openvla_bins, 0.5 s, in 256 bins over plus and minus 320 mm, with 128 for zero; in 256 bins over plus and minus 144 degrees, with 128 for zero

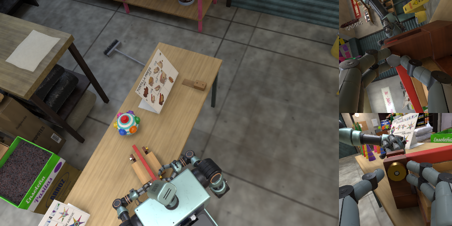R -48 427 1755, -83 53 -17, -53 -64 56, 34, tips 0 -26 145, 12 25 146, -12 25 147. L -134 479 1741, 83 -53 17, -12 13 98, 14, tips 0 16 145, 12 -16 146, -12 -15 146. Base. Camera 1845, -11 -45 -88

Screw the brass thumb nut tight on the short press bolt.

128 128 128 128 128 128 70 128 128 128 128 128 128 128 128 128 128 128 128 128 128 128 53 128 136 130 128 121 129 128 121 130 128 128 128
